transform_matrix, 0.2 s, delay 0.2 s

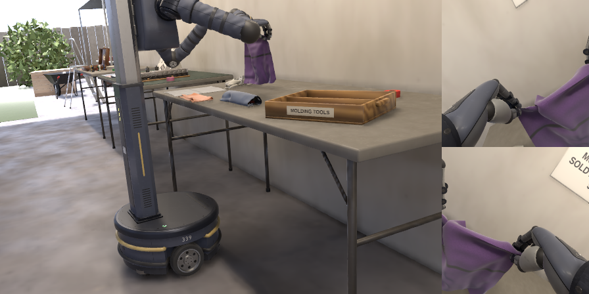R 596 -81 1066, 50 13 -86, 86 1 51, 0, tips 15 44 123, 21 57 126, 4 54 124, -12 50 122, -28 52 109. L 598 124 1074, 52 -15 -84, -85 -1 -53, 0, tips 13 -39 125, 20 -53 126, 4 -51 126, -12 -47 122, -28 -49 109. Base. Camera -622 -1959 1086, 43 87 -25, 89 -46 -8
right matrix: -0.077 0.862 0.501 0.596 0.991 0.012 0.132 -0.081 0.107 0.506 -0.856 1.066; gripper: 0.000; thumb: 0.015 0.044 0.123; index: 0.021 0.057 0.126; middle: 0.004 0.054 0.124; ring: -0.012 0.050 0.122; little: -0.028 0.052 0.109
left matrix: -0.070 -0.851 0.521 0.598 -0.988 -0.013 -0.153 0.124 0.136 -0.526 -0.840 1.074; gripper: 0.000; thumb: 0.013 -0.039 0.125; index: 0.020 -0.053 0.126; middle: 0.004 -0.051 0.126; ring: -0.012 -0.047 0.122; little: -0.028 -0.049 0.109
base: 0.000 0.000 0.000

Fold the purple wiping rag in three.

right matrix: -0.084 0.826 0.557 0.599 0.990 0.008 0.138 -0.090 0.109 0.563 -0.819 1.098; thumb: 0.016 0.055 0.118; index: 0.020 0.046 0.122; middle: 0.004 0.052 0.123
left matrix: -0.071 -0.823 0.564 0.597 -0.991 -0.004 -0.131 0.119 0.110 -0.569 -0.815 1.102; thumb: 0.016 -0.061 0.117; index: 0.020 -0.039 0.121; middle: 0.004 -0.045 0.122
